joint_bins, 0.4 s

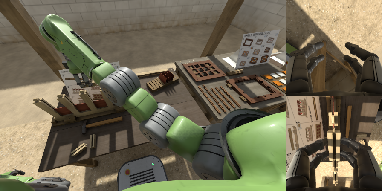R joints -38 71 30 12 119 150 -23, 563 184 1065, 0 1 -100, -100 0 0, 21, tips 19 -18 145, 18 19 146, -18 18 146, -18 -19 146. L joints 72 27 -4 75 146 108 -61, 243 692 674, 5 14 -99, 70 70 13, 50, tips 18 33 147, 18 -33 146, -18 -33 146, -18 33 147. Torso joints 625. Base. Head -14 53. Camera 105 -15 1463, 59 -15 -80, -24 -97 0

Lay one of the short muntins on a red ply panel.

128 113 135 135 129 126 130 13 128 128 128 128 128 128 128 128 128 128 128 128 128 128 128 128 128 128 128 101 128 128 128 128 128 128 128 128 128 128 128 128 128 128 128 128 128 128
